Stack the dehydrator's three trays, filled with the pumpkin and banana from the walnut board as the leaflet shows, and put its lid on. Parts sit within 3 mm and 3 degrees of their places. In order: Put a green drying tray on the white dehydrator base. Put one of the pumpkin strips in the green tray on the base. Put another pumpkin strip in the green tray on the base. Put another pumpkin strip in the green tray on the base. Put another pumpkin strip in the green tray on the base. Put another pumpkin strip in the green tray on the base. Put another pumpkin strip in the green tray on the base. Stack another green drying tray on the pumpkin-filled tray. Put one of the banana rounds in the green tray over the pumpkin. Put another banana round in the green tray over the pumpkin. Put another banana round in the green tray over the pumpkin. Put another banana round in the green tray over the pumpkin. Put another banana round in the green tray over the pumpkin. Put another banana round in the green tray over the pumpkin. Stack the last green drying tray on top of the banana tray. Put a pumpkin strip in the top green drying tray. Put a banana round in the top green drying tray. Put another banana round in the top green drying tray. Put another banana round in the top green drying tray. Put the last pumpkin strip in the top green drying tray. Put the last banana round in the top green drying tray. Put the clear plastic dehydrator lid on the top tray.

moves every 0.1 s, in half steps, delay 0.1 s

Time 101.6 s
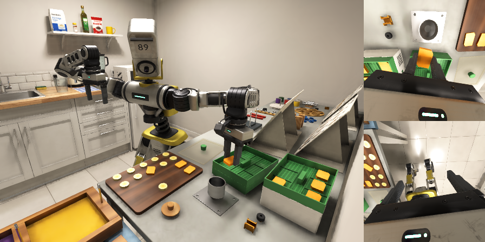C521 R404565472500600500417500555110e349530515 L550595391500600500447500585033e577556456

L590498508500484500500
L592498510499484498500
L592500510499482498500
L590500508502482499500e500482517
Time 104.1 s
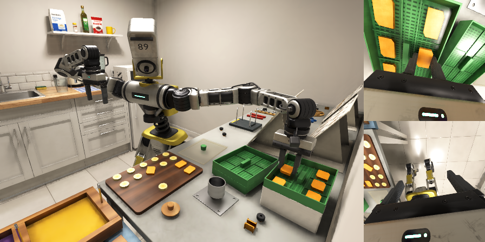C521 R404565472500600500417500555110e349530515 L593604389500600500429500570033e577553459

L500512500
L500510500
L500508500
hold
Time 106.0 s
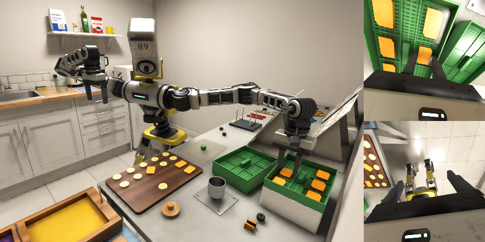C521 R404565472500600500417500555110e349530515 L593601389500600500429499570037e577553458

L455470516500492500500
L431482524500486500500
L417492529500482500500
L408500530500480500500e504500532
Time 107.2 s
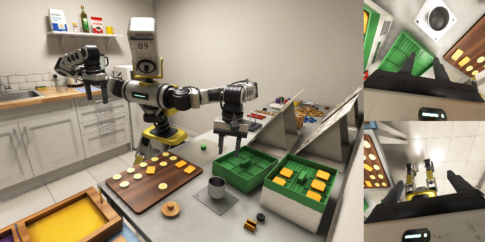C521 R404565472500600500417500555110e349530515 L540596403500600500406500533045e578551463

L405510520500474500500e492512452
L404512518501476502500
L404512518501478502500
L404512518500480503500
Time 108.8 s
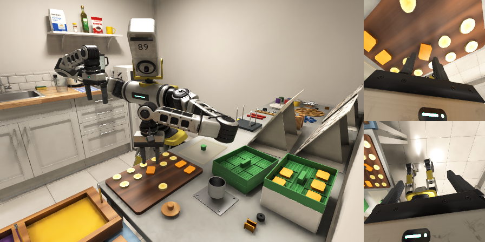C521 R404565472500600500417500555110e349530515 L472617417500600500400500501042e543576412

L502528499
L503522500
L500518500
L498514501
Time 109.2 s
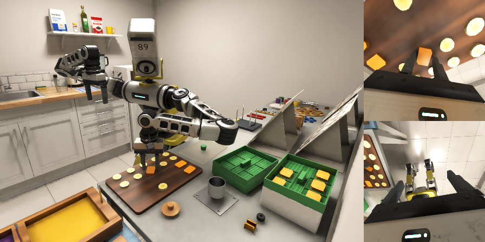C521 R404565472500600500417500555110e349530515 L472623417500600500400500501042e543578412

L499508498
L500504500
hold
hold
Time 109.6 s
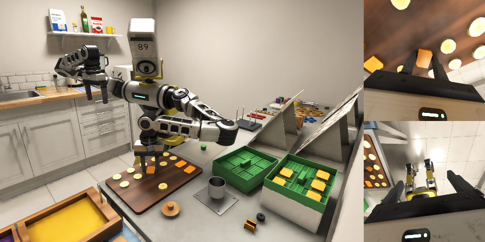C521 R404565472500600500417500555110e349530515 L472624417499600500400499501042e543578413

L500500500500500500495
hold
L500500500500500500495
hold
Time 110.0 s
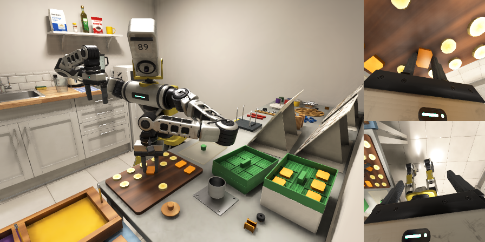C521 R404565472500600500417500555110e349530515 L472625417499600500400499501034e543578413

L500500500500500500495
hold
L500500500500500500495
hold
L500500500500500500504
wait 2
L500496500
L500494500
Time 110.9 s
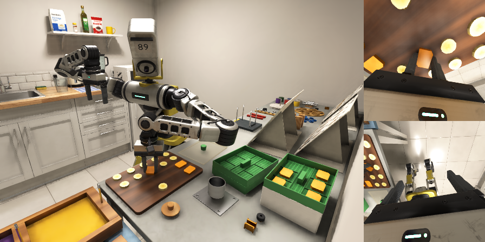C521 R404565472500600500417500555110e349530515 L472624417499600500400499501033e543578413

L500488500
L500482500
L500474500
L503466500
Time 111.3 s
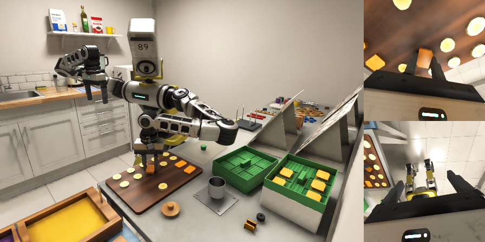C521 R404565472500600500417500555110e349530515 L472621417499600500400499501033e543577412

L513460498500504500500
L528458494500508500500
L542458494500512500500
L555458494500514500500
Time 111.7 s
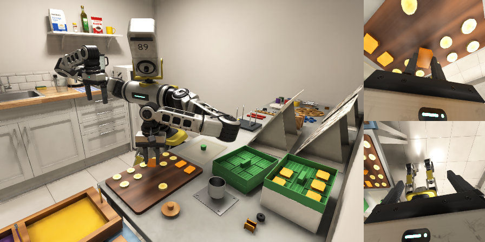C521 R404565472500600500417500555110e349530515 L476613416499600500400499505033e548572415

L570462493502516499500
L581468492500518497500
L586474492499518498500
L587478493500516500500
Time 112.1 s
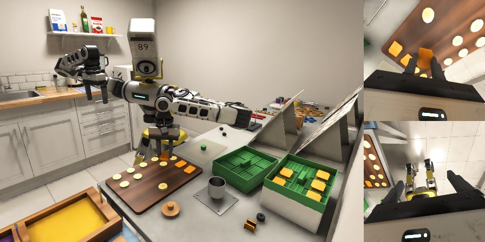C521 R404565472500600500417500555110e349530515 L492605415500600500402500518033e564562429

L590482494500514500500
L590484494500514500500
L591484495500514500500e536466600
L589486496500512500500
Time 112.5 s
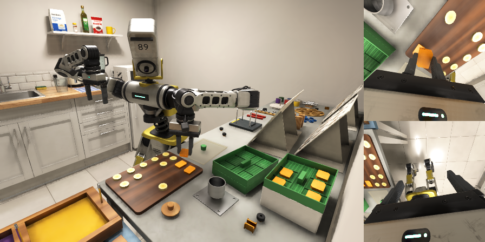C521 R404565472500600500417500555110e349530515 L511601414499600500404499528033e575552452

L589488496499512498500
L592488500500512497500
L593488498500512497500
L592490497500512500500e503502562
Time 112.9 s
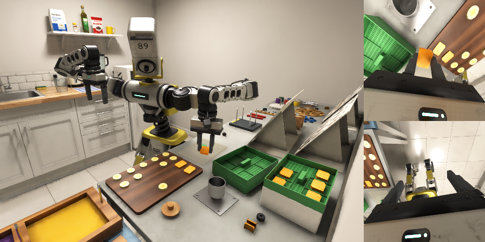C521 R404565472500600500417500555110e349530515 L531598413499600500407500536033e578549470

L591492495500512500500
L591494495499512498500
L591496495500512497500
L590496494500512497500
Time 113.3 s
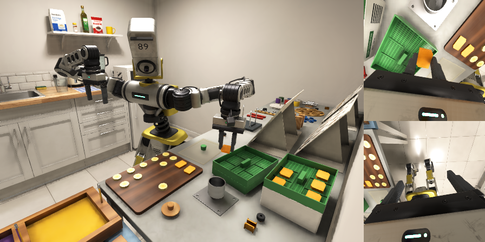C521 R404565472500600500417500555110e349530515 L551596412499600499411500545033e578550480

L588496492500512500500e501508514
L590496491500514500500
L590496491499514498500
L591498488500516497500
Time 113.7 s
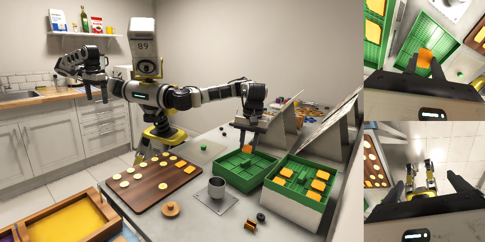C521 R404565472500600500417500555110e349530515 L573595410499600500416499554033e578550482

L591500488500518497500
L587500486500520500500e502508479
L581500485499520498500
L573502481499518498500
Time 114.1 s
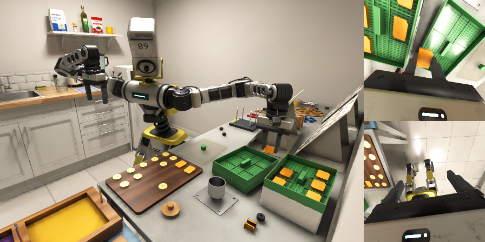C521 R404566472500600500417500555110e349530515 L590595408499600500423499564033e578551478

L561502478499512498500
L547504476
L532506479
L523508483
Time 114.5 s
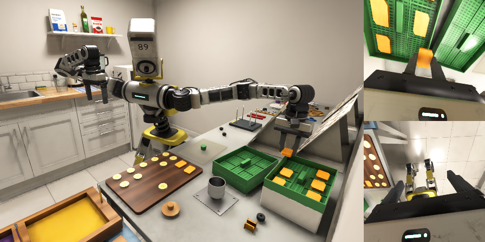C521 R404565472500600500417500555110e349530515 L603596404500600500428500569033e578551470

L516508488
L508506491
hold
L502500499500502500500
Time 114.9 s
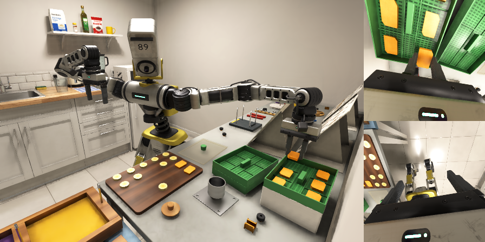C521 R404565472500600500417500555110e349530515 L605598401500600500428500569033e578552468

hold
hold
L500504500
L500508500
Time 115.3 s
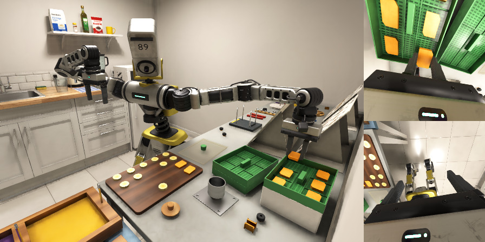C521 R404565472500600500417500555110e349530515 L606598401500600500429500570033e578552468

L500512500
L499514498
L499518498
L500520500
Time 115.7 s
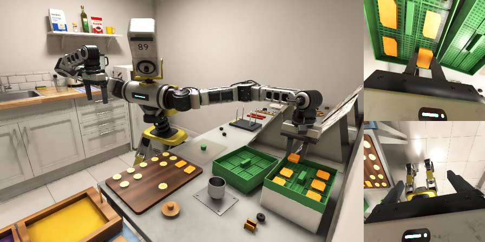C521 R404565472500600500417500555110e349530515 L606601401500600500429500570033e578553468

L500520500
L501518502
L500514500e503512498
L500512500
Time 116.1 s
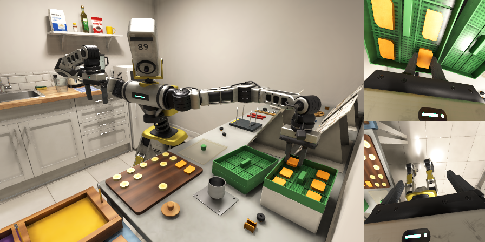C521 R404565472500600500417500555110e349530515 L606605401500600500429500570033e579554468

L500510500
L500508500
L500506500
L500504500
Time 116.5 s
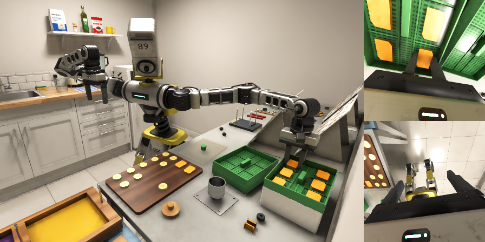C521 R404565472500600500417500555110e349530515 L606607401500600500429500570033e579555468

hold
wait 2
L500502500501500502515
L500502500501500502504
hold
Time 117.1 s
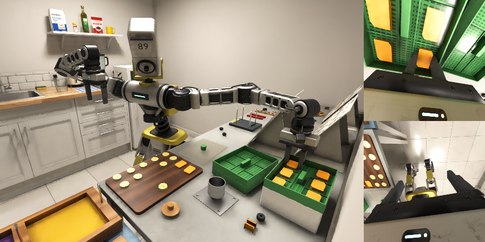C521 R403565472500600500417500555110e349530515 L606607401499600500429499570041e579555468

hold
hold
hold
L500496500
L500492500
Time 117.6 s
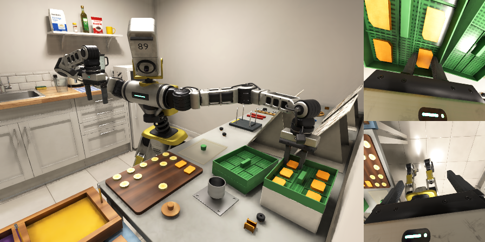C521 R404565472500600500417500555110e349530515 L606607401499600500429499570037e579555468

L500486500
L500480500
L500470500
L500460500
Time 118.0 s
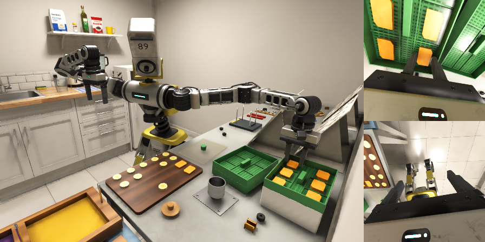C521 R404565472500600500417500555110e349530515 L606601401499600500429499570037e579554468

L489460506
L470468517
L451476528500502500500
L434486536500506500500e501500552
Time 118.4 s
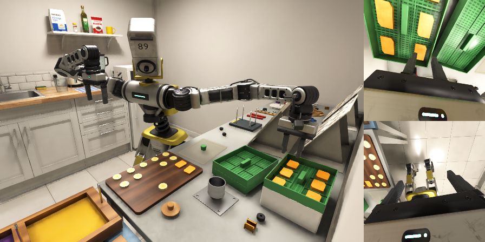C521 R404565472500600500417500555110e349530515 L600595405500600500429500570037e578551473

L426496537500506500500
L423502537500506500500
L426506535501508502503
L431510531501508502500e498508534
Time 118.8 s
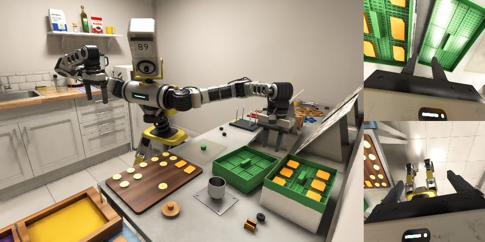C521 R404565472500600500417500555110e349530515 L582595413500600500434500575040e578551484

L441512524501506502500
L450514520501506502495
L458514514501506502500
L468510511
